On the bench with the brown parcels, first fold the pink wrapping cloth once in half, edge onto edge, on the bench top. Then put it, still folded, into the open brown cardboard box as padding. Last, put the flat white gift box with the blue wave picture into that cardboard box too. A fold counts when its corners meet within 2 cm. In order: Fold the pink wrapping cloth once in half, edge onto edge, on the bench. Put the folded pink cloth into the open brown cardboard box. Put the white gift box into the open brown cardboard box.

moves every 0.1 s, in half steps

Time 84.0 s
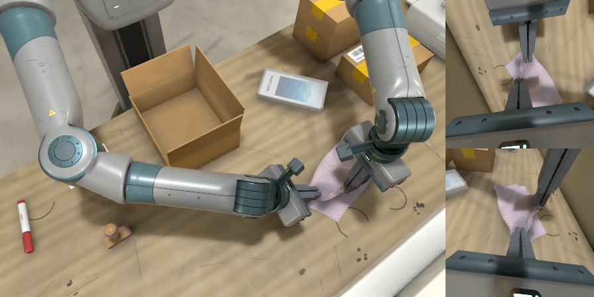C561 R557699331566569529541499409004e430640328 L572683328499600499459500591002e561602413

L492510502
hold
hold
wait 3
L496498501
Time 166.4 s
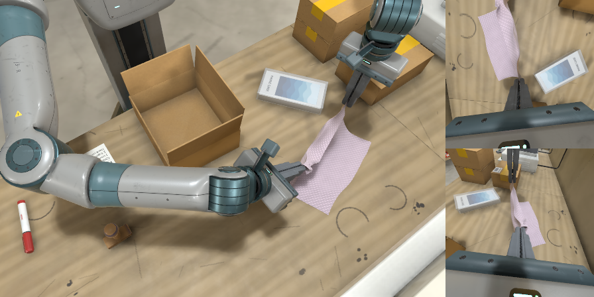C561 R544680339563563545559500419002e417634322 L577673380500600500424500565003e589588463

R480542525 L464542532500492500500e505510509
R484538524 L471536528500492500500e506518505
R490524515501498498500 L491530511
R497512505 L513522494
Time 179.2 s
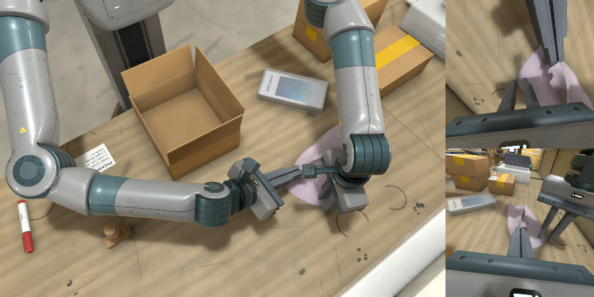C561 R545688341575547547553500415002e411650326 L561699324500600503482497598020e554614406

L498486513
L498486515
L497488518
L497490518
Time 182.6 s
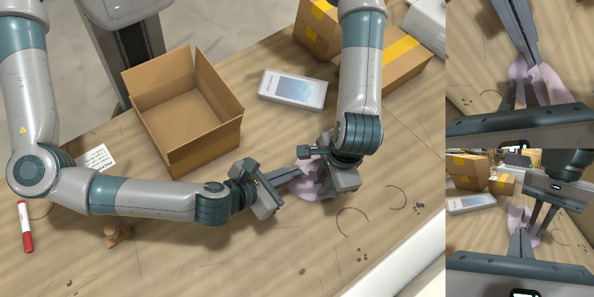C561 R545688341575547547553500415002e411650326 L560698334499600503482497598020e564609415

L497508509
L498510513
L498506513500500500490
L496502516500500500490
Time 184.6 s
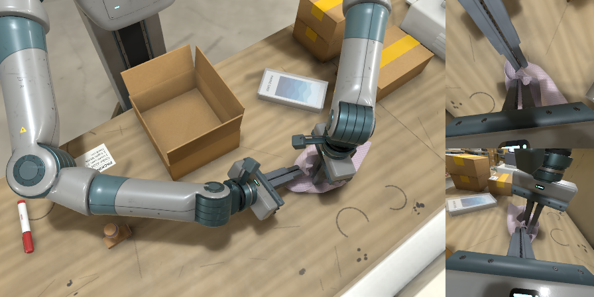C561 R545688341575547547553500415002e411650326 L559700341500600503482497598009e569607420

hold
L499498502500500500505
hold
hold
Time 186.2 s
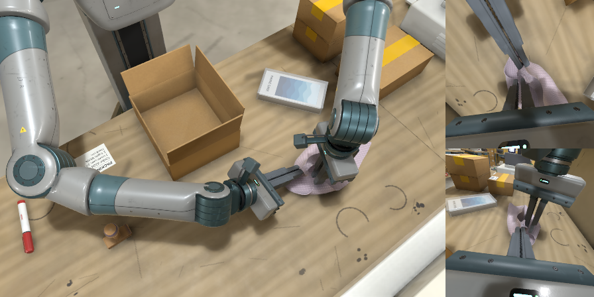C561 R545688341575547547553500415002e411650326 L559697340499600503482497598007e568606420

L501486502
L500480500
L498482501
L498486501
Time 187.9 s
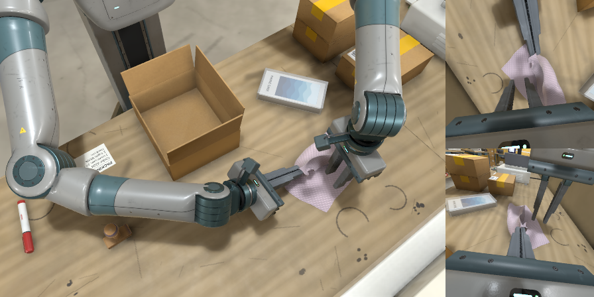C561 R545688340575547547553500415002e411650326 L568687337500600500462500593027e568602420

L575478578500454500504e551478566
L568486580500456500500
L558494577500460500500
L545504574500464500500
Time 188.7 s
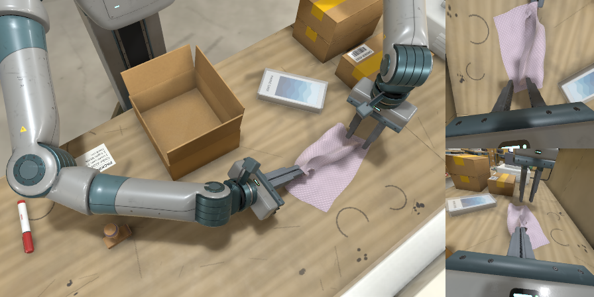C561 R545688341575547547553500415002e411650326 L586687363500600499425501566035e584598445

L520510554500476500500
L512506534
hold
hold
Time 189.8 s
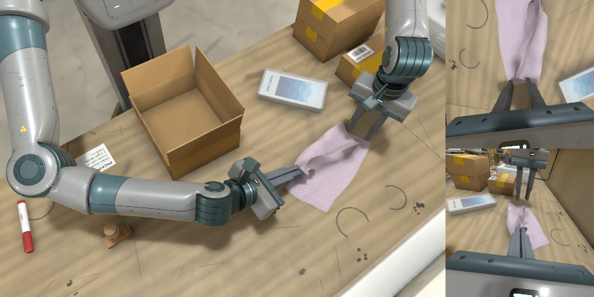C561 R545688341575547547553500415002e411650326 L588689368500600500420501560035e587598451

hold
L498514494
L500532485
L500546479e487528462
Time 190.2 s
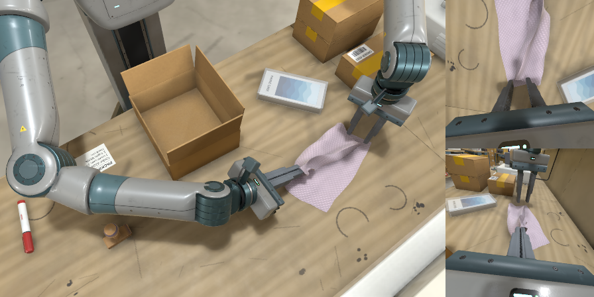C561 R545688341575547547553500415002e411650326 L588692367500600500420500560035e587599450

L502546479
L500540487500500500500
L499530496
L497518503
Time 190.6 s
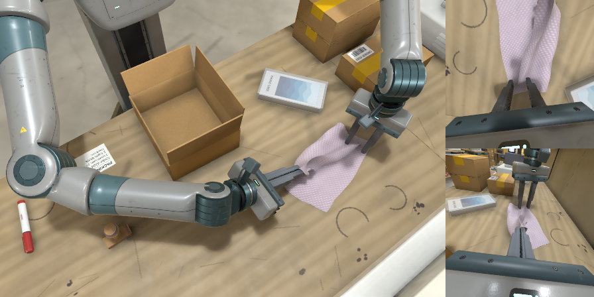C561 R545688341575547547553500415002e411650326 L589699364500600500420500560035e585603445

L492508507500500500494
L490500507
L490498507500500500487
L492496507
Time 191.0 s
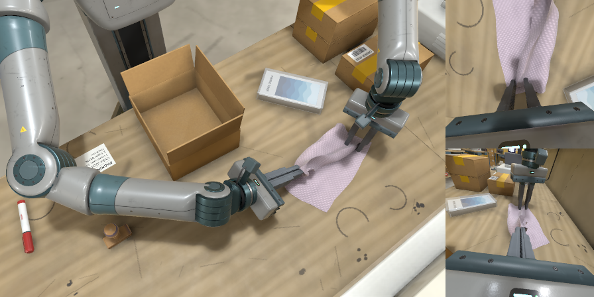C561 R545688341575547547553500415002e411650326 L587700365500600500420500560022e586604446

L492498507500500500490
L490498507500500500490
L490498507500500500495
L490498507
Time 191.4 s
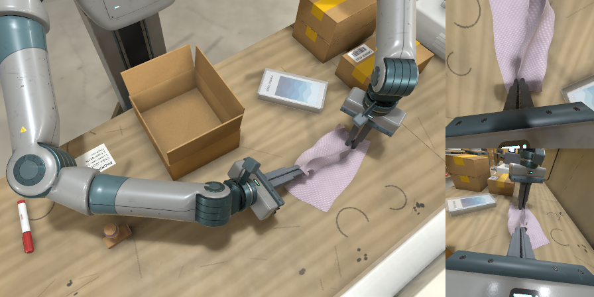C561 R545688341575547547553500415002e411650326 L586700366500600500420500560005e586603447

L490498507500500500504
hold
hold
hold
L499498502500500500495
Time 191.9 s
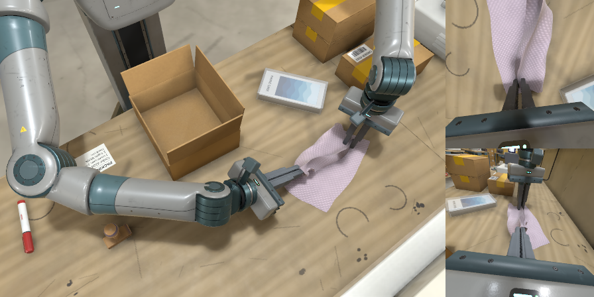C561 R545688341575547547553500415002e411650326 L585700367500600500420500560008e586603447

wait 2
L498496501
hold
L498496501500500500490
L498498501499500498500
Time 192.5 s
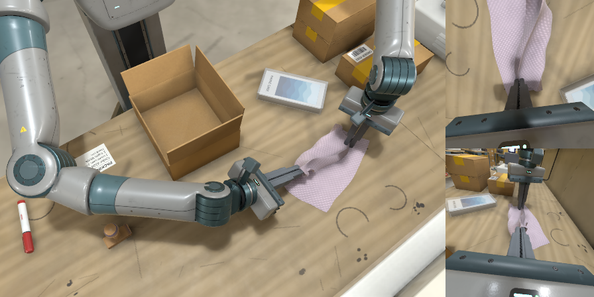C561 R545688341575547547553500415002e411650326 L585700367500600500420500560002e586603447

L497494503496498493500
L498488507492500488500
L497480511486500481500
L496474514482500476500
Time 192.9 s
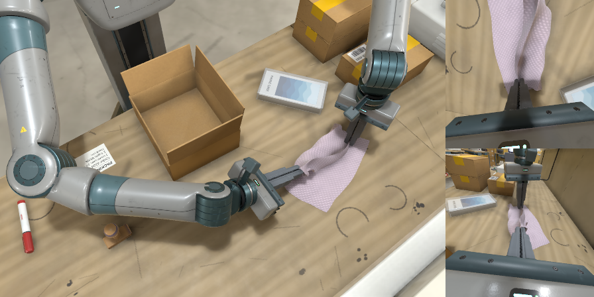C561 R545688341575547547553500415002e411650326 L585698368508600495420509560002e587601450

L494474514479500471500
L496474514476500469500
L496478514476500469500e506474527
L496480514479500473500
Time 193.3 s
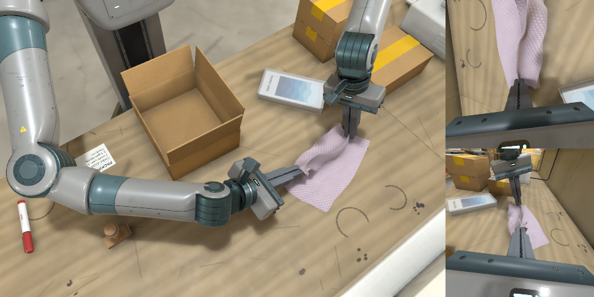C561 R545688341575547547553500415002e411650326 L585694370525595481424531557002e589595457

L495482512483500478500
L497486509487500485500
L497490505493500490500
L499494502
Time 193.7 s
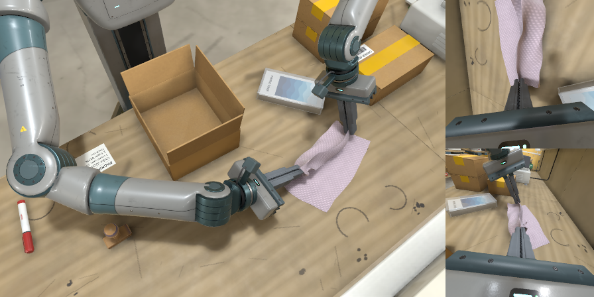C561 R545688341575547547553500415002e411650326 L584692371534591475427542554002e590594460

hold
hold
hold
R501498498506504505500 L499498502498500499500
R505498494511510509500 L499496502497500497500
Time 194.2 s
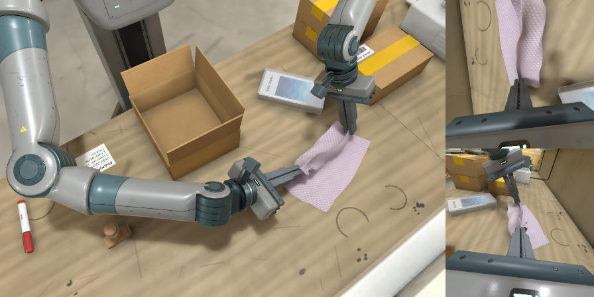C561 R545688341575547547553501415002e411650326 L584692371534590475427543554002e589594460

R507498489519516515500 L499496502496500495500
R509498487523522520500 L499496502496500495500
R511498482528526523500 L499496502496500495500
R511498482528528525500 L499496504496500495500
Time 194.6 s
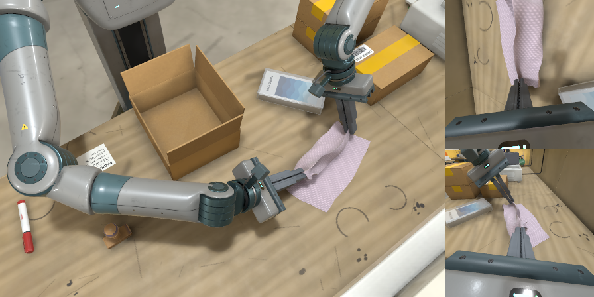C561 R547688338575549544541517411002e413647325 L584692372537589473428546553002e590594460

R513498481530528524500 L501496504496500495500
R511498482530528524500e526472496 L501496502496500495500
R513498481530528524500e529470498 L501496502496500495500
R511500482528526525500e529472500 L499496502496500495500
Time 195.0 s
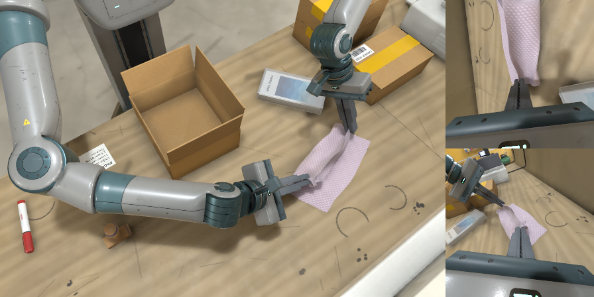C561 R550688335575552541522538410002e416642324 L585692372539587471430549552002e590594461

R511498482528526525500e530476502 L499496502496500495500
R509498483528526523500e530478502 L499496502496500495500
R506498486522522518500e525480501 L499496502496500495500
R503498491517516514500 L499496504496500495500
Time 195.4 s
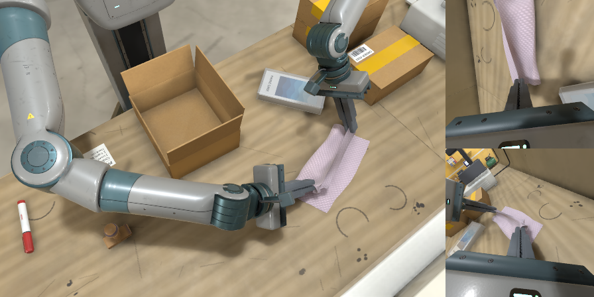C561 R552688332573556539505553416002e420638324 L585692372541586469431551551002e590594461

hold
hold
R498498499
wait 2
R500500500 L499506498
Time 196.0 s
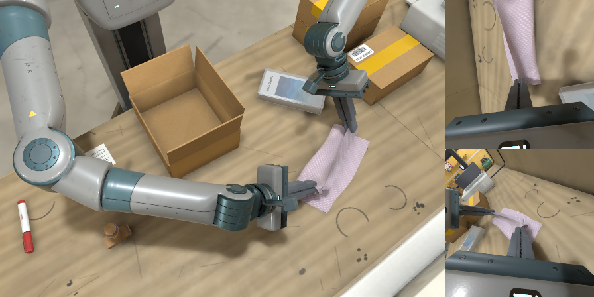C561 R553688331572557539498558419002e422636324 L585691372543585468432553551002e590595462

R504504499 L501512496
R506508498 L502518493504500505500
R506510498 L503520495507500510500e499518490
R504508499 L499520498513500517500e503526497
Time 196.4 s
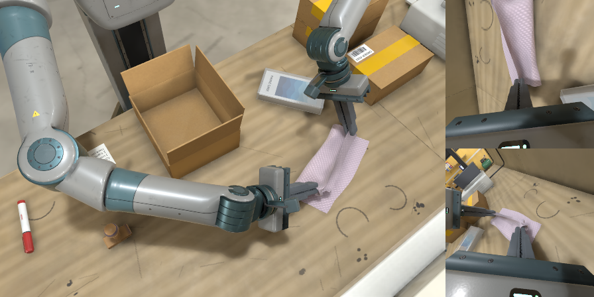C561 R554690331572557539498558418002e423638325 L586694371540586470431550551002e590596460

R502508499 L497520503517500522500
R502506499 L493518506521500527500
R502506499 L492516507522500531500
R502504499 L492518507527500534500
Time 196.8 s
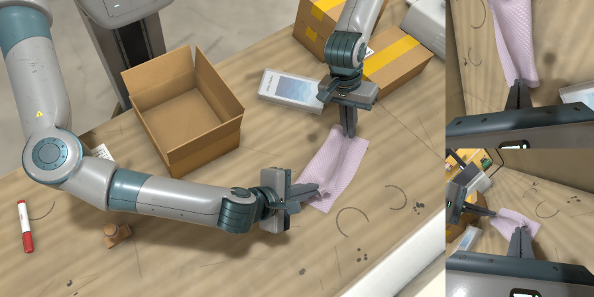C561 R555691331572557539498558418002e424639326 L585697372527594479425534556002e590599460

R500506500 L494520508529500535500
L497520505530500537500
R500504500 L497518505527500536500
L497510503520500525500
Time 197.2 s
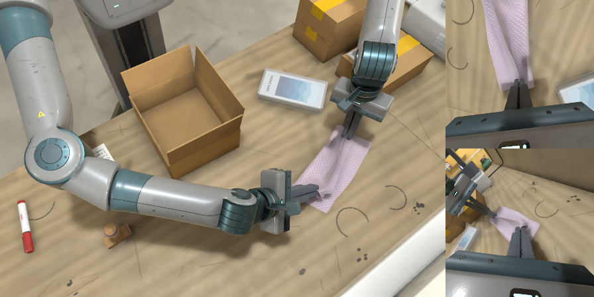C561 R555692330572557539498558418002e425639326 L584700372506600495420508559003e589602455

L495504504510500514500
hold
L497502505
hold
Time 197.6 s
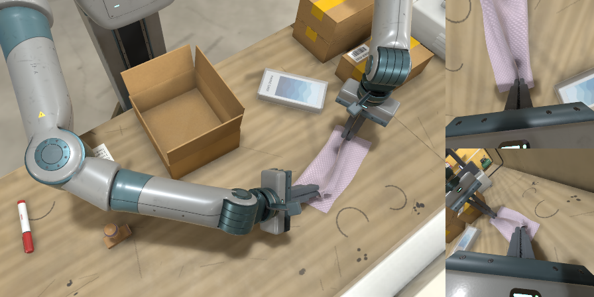C561 R555692330572557539498558418002e425639326 L584700372500600499420500560003e589603453

hold
hold
R498498499
R495498497
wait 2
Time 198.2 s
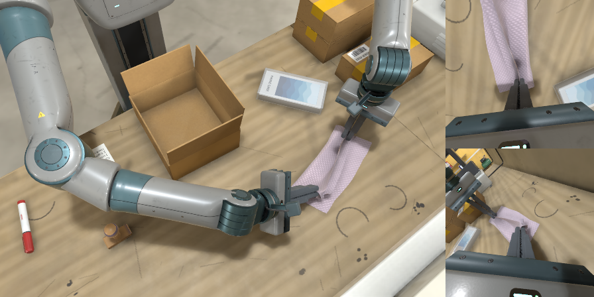C561 R555693330572557539498558418002e424639326 L584700372500600499420500560003e589603453

hold
L499502502
L501504502502500499510
L504504499502500499506
L506504498
L507502496501500498506
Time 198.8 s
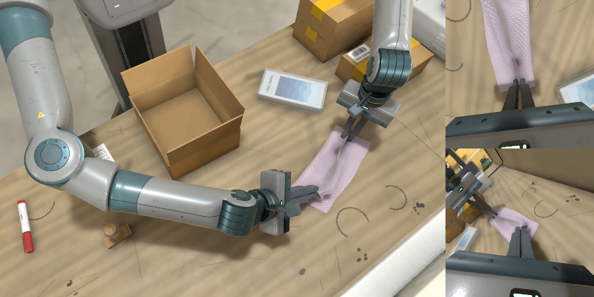C561 R555693330572557539498558418002e424639326 L585700372500600500420500560008e588603453

L507504496499500498513
L507504496
L507502496500500500507
L507502496
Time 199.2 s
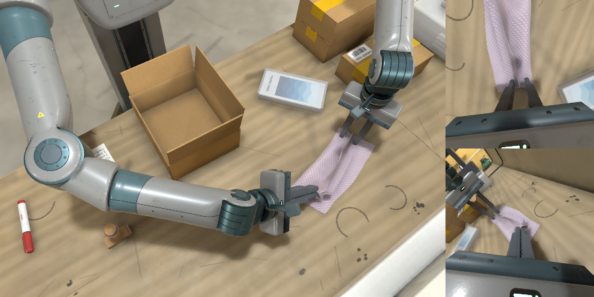C561 R555692330572557539498558418002e424639326 L586701371500600500420500560028e588604452

L505502494500500500506
L503502497
hold
hold
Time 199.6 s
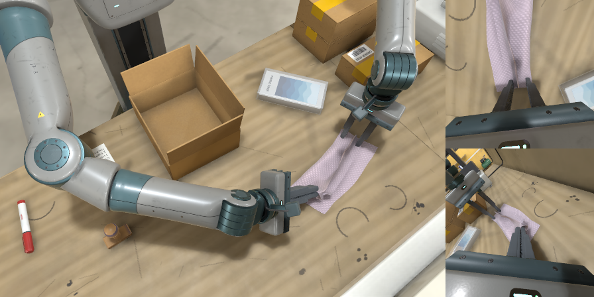C561 R555693330572557539498558418002e424639326 L587701370500600499420500560034e588604451

L499496498502500499497
L499492498502500499490
L501490496
L501492496
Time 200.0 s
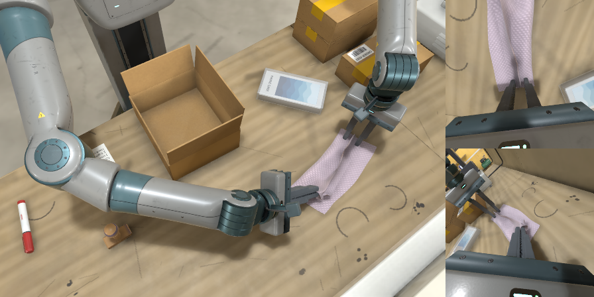C561 R555693330572557539498558418002e424639326 L587700369500600500420500560024e588604450

hold
hold
hold
L498498501499500498490
hold
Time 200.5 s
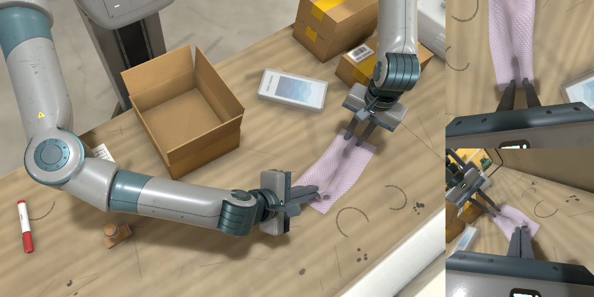C561 R555693330572557539498558418002e424639326 L588700369500600500420500560024e587604450

hold
L499496502
L499496502500500500493
L499496502500500500493
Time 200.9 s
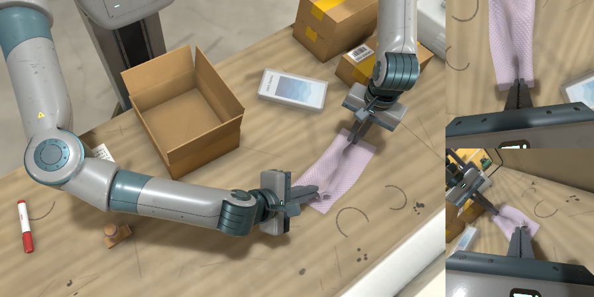C561 R555693330572557539498558418002e424639326 L588700369500600500420500560003e587604450

L498498501500500500495
hold
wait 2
R498496501
R500492500 L498494501494502493500
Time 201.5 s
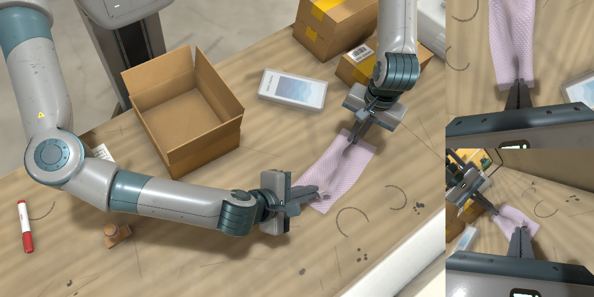C561 R555692330572557539498558418002e424639326 L588700369501600500420500560002e587604450

R503488497 L500488500488504487500
R505486494 L504482501481504477500e507474525
R505486494500502500500 L506478498476506469500
R504488493500504500500 L509476495473506464500
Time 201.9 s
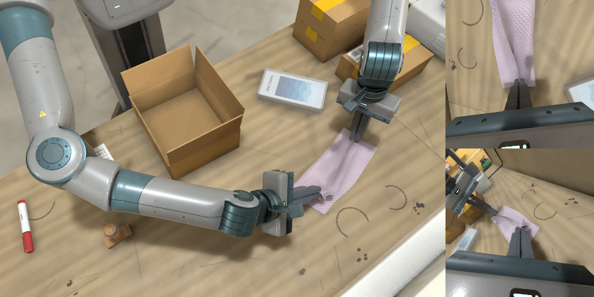C561 R556691329573557538497558418002e425639326 L589697369515598489423518561002e589600455

R506490492 L512474490470506463500
R505494490500506500500 L518476484470504463500
R507496489500508500500 L523478481471502465500
R507498488500510500500 L521484481477500471500
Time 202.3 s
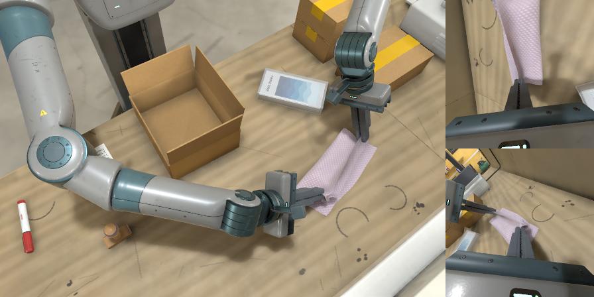C561 R557690327574557536495558419002e426638326 L592693366534590472431545557002e590597460

R507498488500510500500 L516486485481500479500
L510492491
R499498496
hold
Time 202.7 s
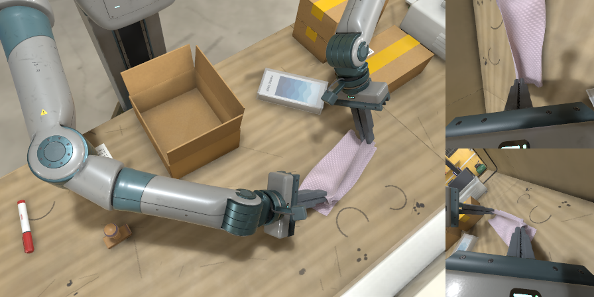C561 R558690326575557533492558419002e426638326 L594693364540585466434553554002e591598461

L498496501499500498500
hold
hold
R503502495 L501502498
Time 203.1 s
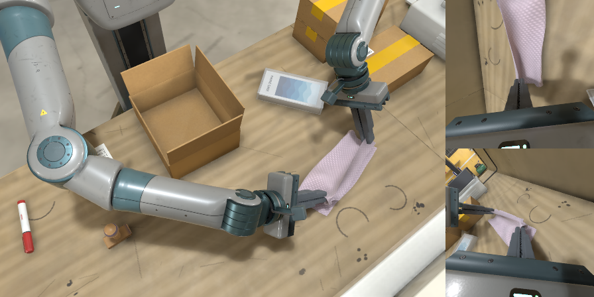C561 R558690326575557533492558419002e426638326 L594692364541585466435553554002e591598461

R507508489 L507508494
R512514486 L508512493503500503500
R512516486 L507514494506500507500
R513516488 L501516498512500513500e493500477
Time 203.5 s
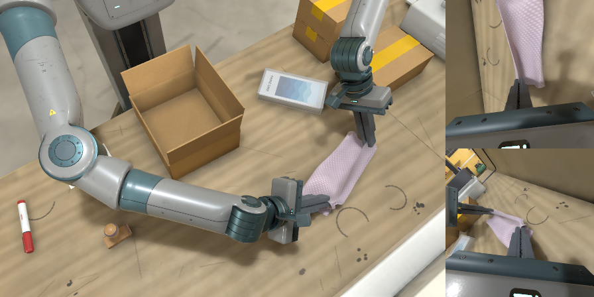C561 R561693323575557534492558419002e430640328 L596695363539586468433550555002e590599459

R509514487 L497518503518500520500e490494474
R507514489 L495516506523500527500
R504514493 L495514506526500532500
R502510493 L495514506526500532500
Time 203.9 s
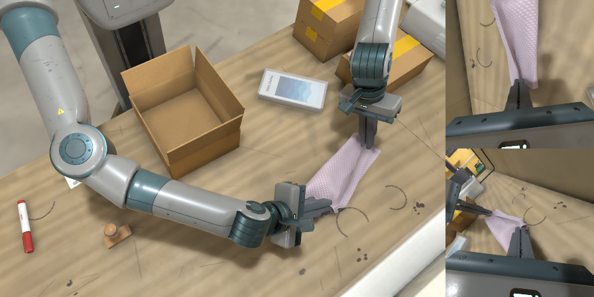C561 R562696322575557534492558419002e434642331 L595698363524595480427531561002e589599455

R501508496 L495510504525500528500
L495502504516500520500
hold
hold
